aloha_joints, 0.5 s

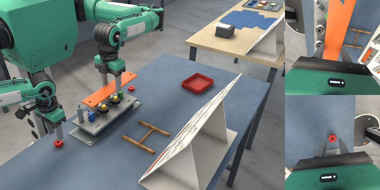R joints 83 62 -94 129 80 -85 -22, 439 -262 63, 1 -1 -100, -100 0 -1, 42. L joints 89 15 -82 99 91 -98 -5, 522 -31 181, 0 0 -100, 100 1 0, 55. Torso joints 628. Base. Camera 1103 -624 713, -48 66 -57, 81 59 -1
[1.561, 0.257, -1.424, 1.729, 1.582, -1.716, -0.090, 0.50, 1.451, 1.074, -1.637, 2.249, 1.402, -1.481, -0.388, 0.38, 0.628, 0.000, 0.000, 0.000]

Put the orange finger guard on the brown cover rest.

[1.465, 0.196, -1.504, 1.393, 1.451, -1.593, -0.369, 0.40, 1.444, 1.074, -1.642, 2.250, 1.393, -1.476, -0.386, 0.38, 0.632, 0.000, 0.000, 0.000]
